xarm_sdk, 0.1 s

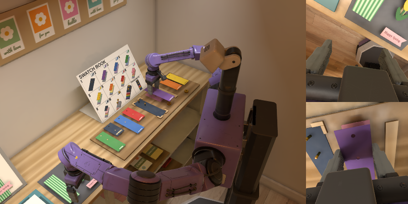R 465 -433 67, 0 0 -100, -33 -94 0, 57. L 544 340 123, 0 0 -100, 0 -100 0, 94. Camera 69 904 1150, 22 -73 -65, -96 -28 0
right.set_servo_cartesian([465.0, -433.0, 67.5, 179.7, 0.2, -19.4])
right.set_gripper_position(513)
left.set_servo_cartesian([544.2, 340.0, 122.7, 180.0, 0.0, 0.0])
left.set_gripper_position(850)

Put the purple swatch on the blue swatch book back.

right.set_servo_cartesian([467.1, -428.0, 66.8, 180.2, 0.0, -19.3])
right.set_gripper_position(423)
left.set_servo_cartesian([543.6, 339.2, 123.4, 180.0, 0.0, 0.0])
